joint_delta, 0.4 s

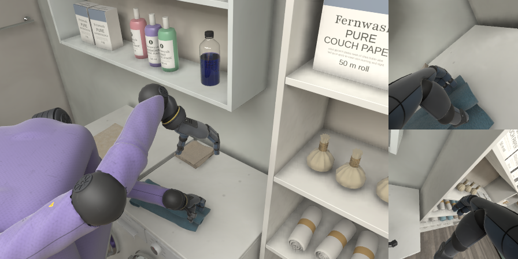R joints 119 -1 -91 76 -99 87 -103, 490 73 510, 0 0 -100, 100 0 0, 83, tips 17 -11 104, 26 92 107, 7 92 107. L joints 16 13 -29 89 -22 -89 82, 471 262 38, 4 4 -100, -57 -82 -6, 52, tips 17 -4 106, 26 -72 106, 7 -72 106. Torso joints 498. Camera 478 -628 1062, 1 82 -57, 100 -4 -5

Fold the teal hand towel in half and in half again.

L512512501563515439473530t500518497i500476499m500477499
